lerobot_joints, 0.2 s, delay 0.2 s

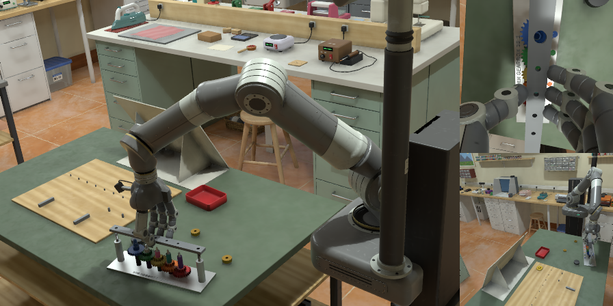R joints -57 40 -37 92 9 67 69, 568 300 124, 0 0 -100, 25 -97 0, 21, tips 0 -23 175, 30 21 177, 0 21 178, -30 21 178. Torso joints 782. Base. Camera -591 1182 1042, 63 -65 -43, -74 -66 -8
{"j1.pos": -57.0, "j2.pos": 39.7, "j3.pos": -37.1, "j4.pos": 92.4, "j5.pos": 8.8, "j6.pos": 67.0, "j7.pos": 68.5, "grip.pos": 14, "thumb_x.pos": 0.0, "thumb_y.pos": -22.9, "thumb_z.pos": 174.9, "index_x.pos": 30.3, "index_y.pos": 21.3, "index_z.pos": 177.5, "middle_x.pos": 0.0, "middle_y.pos": 21.1, "middle_z.pos": 177.6, "ring_x.pos": -30.3, "ring_y.pos": 20.6, "ring_z.pos": 177.8, "t1.pos": 781.5, "forward.pos": 0.0, "left.pos": 0.0, "turn_left.pos": 0.0}

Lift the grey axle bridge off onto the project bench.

{"j1.pos": -57.5, "j2.pos": 36.2, "j3.pos": -39.8, "j4.pos": 96.7, "j5.pos": 8.5, "j6.pos": 66.7, "j7.pos": 71.5, "grip.pos": 4, "thumb_x.pos": 0.0, "thumb_y.pos": -6.9, "thumb_z.pos": 168.8, "index_x.pos": 30.3, "index_y.pos": 12.4, "index_z.pos": 174.8, "middle_x.pos": 0.0, "middle_y.pos": 12.4, "middle_z.pos": 174.9, "ring_x.pos": -30.3, "ring_y.pos": 10.0, "ring_z.pos": 174.6, "t1.pos": 781.6, "forward.pos": 0.0, "left.pos": 0.0, "turn_left.pos": 0.0}
